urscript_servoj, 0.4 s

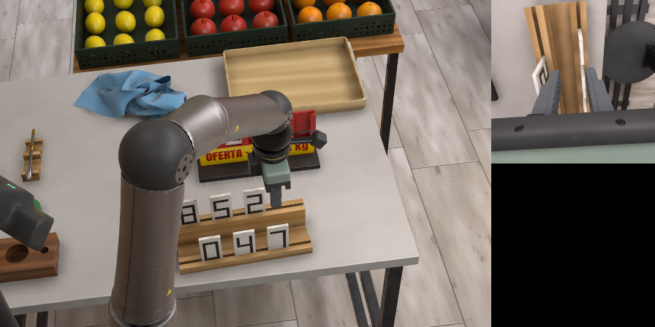R joints 50 10 11 117 -2 53 51, 361 -264 178, 1 0 -100, -100 -3 -1, 28. Torso joints 469. Camera -630 -139 1356, 68 -5 -74, -13 -99 -6
servoj([0.8678, 0.1802, 0.1948, 2.0372, -0.0380, 0.9216, 0.8896])
rq_move(190)
set_torso([0.469])

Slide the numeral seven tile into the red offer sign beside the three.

servoj([0.8810, 0.1882, 0.1800, 2.0856, -0.0414, 0.8680, 0.8664])
